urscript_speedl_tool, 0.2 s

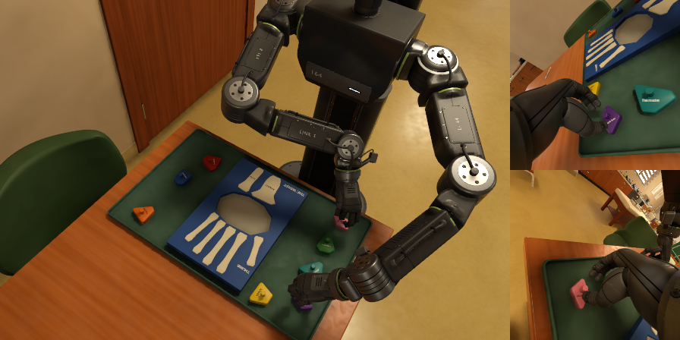R 302 891 572, 0 100 0, 13 0 -99, 26, tips 13 20 104, 20 59 105, 5 59 105, -8 34 56, -18 33 50. L 177 888 351, 0 100 0, 98 0 -22, 26, tips 13 -20 105, 20 -59 105, 5 -59 106, -8 -34 56, -18 -33 50. Base. Camera 948, 5 78 63, 100 -6 0

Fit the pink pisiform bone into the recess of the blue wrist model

speedl(in_tool([-0.007, 0.000, 0.059, 0.00, 0.00, 0.00]), a=5) # right
rq_move(172) # right
set_thumb([0.000, 0.000, 0.000]) # right
set_index([0.000, 0.000, 0.000]) # right
set_middle([0.000, 0.000, 0.000]) # right
set_ring([0.000, 0.000, 0.000]) # right
set_little([0.000, 0.000, 0.000]) # right
speedl(in_tool([0.000, 0.000, 0.000, 0.00, 0.00, 0.00]), a=5) # left
rq_move(172) # left
set_thumb([0.000, 0.000, 0.000]) # left
set_index([0.000, 0.000, 0.000]) # left
set_middle([0.000, 0.000, 0.000]) # left
set_ring([0.000, 0.000, 0.000]) # left
set_little([0.000, 0.000, 0.000]) # left
set_base([0.000, 0.000, 0.00])
